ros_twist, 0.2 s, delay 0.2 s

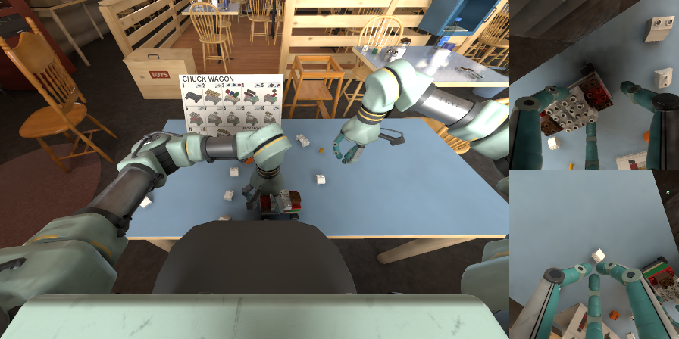R 479 -298 870, 0 0 -100, -43 90 0, 9, tips 0 -12 146, 11 6 147, -11 6 147. L 364 -41 799, 0 -4 -100, -3 100 -4, 81, tips 0 52 146, 37 -30 146, -37 -28 146. Base. Head 0 52. Camera 101 -2 1285, 62 0 -79, 0 -100 0

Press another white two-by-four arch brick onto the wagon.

right_twist: {linear: {x: 0.000, y: 0.000, z: 0.000}, angular: {x: 0.00, y: 0.00, z: 0.00}}
right_gripper: {position: 0.009}
right_thumb: {thumb_x: 0.000, thumb_y: 0.000, thumb_z: 0.000}
right_index: {index_x: 0.000, index_y: 0.000, index_z: 0.000}
right_middle: {middle_x: 0.000, middle_y: 0.000, middle_z: 0.000}
left_twist: {linear: {x: 0.000, y: 0.000, z: 0.000}, angular: {x: 0.00, y: 0.00, z: 0.00}}
left_gripper: {position: 0.066}
left_thumb: {thumb_x: 0.000, thumb_y: 0.000, thumb_z: 0.000}
left_index: {index_x: 0.017, index_y: 0.000, index_z: 0.001}
left_middle: {middle_x: -0.014, middle_y: 0.000, middle_z: 0.000}
cmd_vel: {linear: {x: 0.000, y: 0.000}, angular: {z: 0.00}}
head: {pan: 0.00, tilt: 0.00}
